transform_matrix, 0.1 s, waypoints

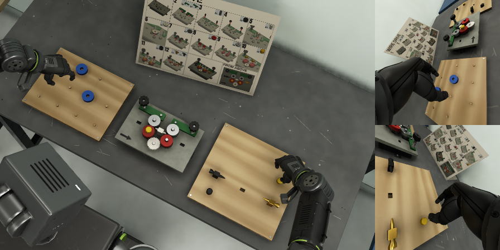R 527 -426 87, 1 2 -100, 71 71 2, 17, tips 12 19 104, 13 60 105, 6 37 62, -8 34 55, -17 33 50. L 449 276 148, 0 0 -100, -71 70 0, 28, tips 12 -12 104, 12 -67 105, 5 -37 62, -8 -34 55, -18 -33 50. Base. Camera 34 -251 1396, 35 10 -93, 46 -89 8
right matrix: -0.707 0.707 0.006 0.527 0.707 0.707 0.022 -0.426 0.011 0.020 -1.000 0.087; gripper: 0.017; thumb: 0.012 0.019 0.104; index: 0.013 0.060 0.105; middle: 0.006 0.037 0.062; ring: -0.008 0.034 0.055; little: -0.017 0.033 0.050
left matrix: -0.703 -0.711 -0.001 0.449 -0.711 0.703 -0.003 0.276 0.002 -0.002 -1.000 0.148; gripper: 0.028; thumb: 0.012 -0.012 0.104; index: 0.012 -0.067 0.105; middle: 0.005 -0.037 0.062; ring: -0.008 -0.034 0.055; little: -0.018 -0.033 0.050
base: 0.000 0.000 0.000

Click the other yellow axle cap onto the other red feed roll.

right matrix: -0.706 0.708 -0.007 0.531 0.708 0.706 -0.002 -0.446 0.003 -0.006 -1.000 0.054; index: 0.012 0.060 0.106; middle: 0.005 0.037 0.062; little: -0.018 0.033 0.050
left matrix: -0.708 -0.706 -0.001 0.449 -0.706 0.708 0.000 0.276 0.000 0.001 -1.000 0.148; thumb: 0.012 -0.011 0.104; index: 0.013 -0.067 0.105; ring: -0.008 -0.035 0.054; little: -0.017 -0.033 0.049
